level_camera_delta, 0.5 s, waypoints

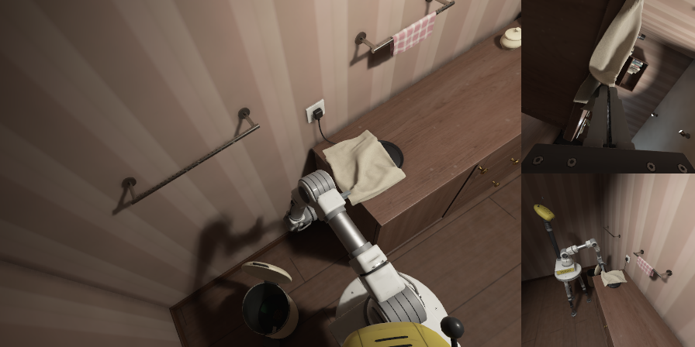R 77 1146 562, 89 12 43, -3 -94 33, 2. Camera 1973, -20 83 52, 97 23 0

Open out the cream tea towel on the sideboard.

R496510514523503510498
